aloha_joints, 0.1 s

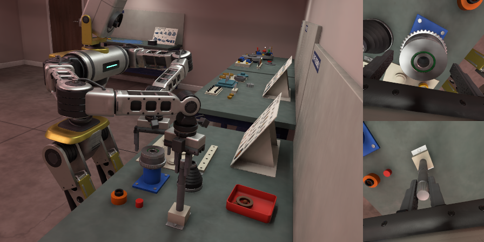R joints 89 46 -91 81 -90 88 -44, 518 -269 184, 0 0 -100, 98 -18 0, 20. L joints 95 -6 -105 89 -85 74 16, 348 -105 140, 0 0 -100, -98 -22 0, 110. Torso joints 411. Base. Camera 745 -1009 632, -29 89 -35, 94 33 7
[1.653, -0.096, -1.836, 1.556, -1.483, 1.299, 0.282, 1.00, 1.560, 0.798, -1.596, 1.422, -1.573, 1.534, -0.771, 0.18, 0.411, 0.000, 0.000, 0.000]

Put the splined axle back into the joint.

[1.683, -0.034, -1.797, 1.622, -1.485, 1.279, 0.274, 1.00, 1.560, 0.797, -1.597, 1.420, -1.572, 1.535, -0.772, 0.00, 0.411, 0.000, 0.000, 0.000]
